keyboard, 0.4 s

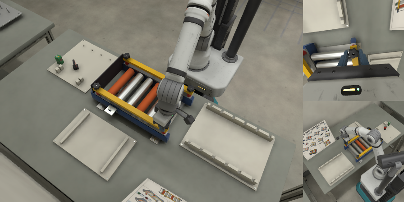R 71 769 391, 0 100 0, -58 0 -82, 33. Base. Camera 1722, 2 84 55, 100 -2 0

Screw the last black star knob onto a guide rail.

> f1 w1 e50 x10
